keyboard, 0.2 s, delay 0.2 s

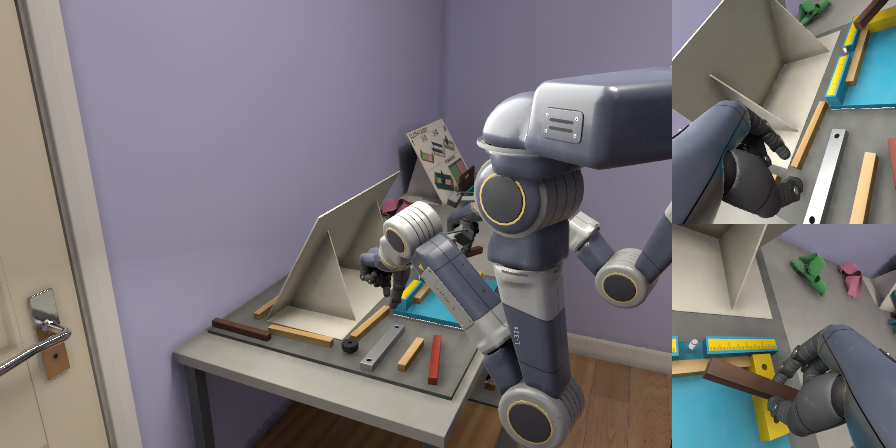R 279 486 1193, -1 100 2, -39 -2 92, 2, tips 15 35 124, 19 59 125, 6 44 63, -10 41 57, -22 41 52. L 84 451 904, -4 98 18, 23 18 -96, 11, tips 15 -29 124, 15 -66 125, 6 -44 74, -10 -40 66, -21 -39 59. Base. Camera 596, -1 32 95, 100 4 0

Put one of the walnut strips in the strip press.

R> a19 f14 s21 i1 q14 j1 x2
